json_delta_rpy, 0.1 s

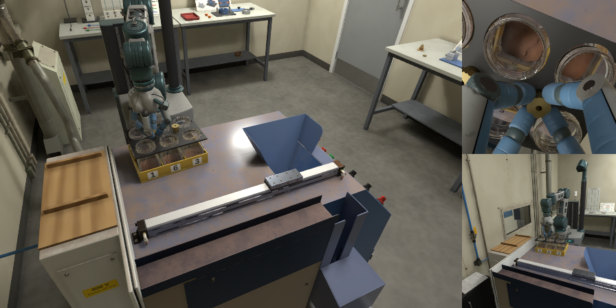R 445 -36 134, -1 0 -100, -35 -94 0, 18, tips 0 -18 156, 18 0 156, 0 19 156, -19 0 156. Base. Camera 1316 -132 696, -72 32 -62, 40 92 1

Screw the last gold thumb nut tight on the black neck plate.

{"arm": {"rotation": {"roll": 0.0, "pitch": 0.0, "yaw": -2.1}, "grip": 0.02}}
